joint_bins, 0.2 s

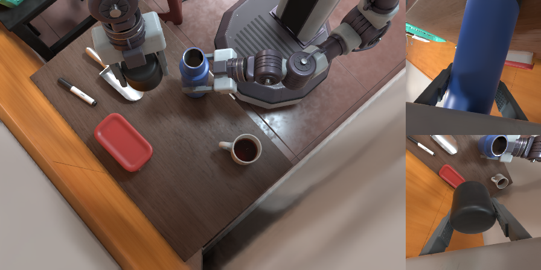R joints 120 -6 -118 50 -65 44 90, 634 57 428, 12 25 -96, -91 42 0, 71. L joints -2 7 -5 104 -41 -25 13, 522 28 113, 70 -63 -34, 67 74 0, 72. Torso joints 808. Camera 696 305 1178, -9 -11 -99, -75 66 0

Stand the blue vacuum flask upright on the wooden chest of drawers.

121 144 150 164 126 97 145 152 128 128 128 128 128 128 128 154 128
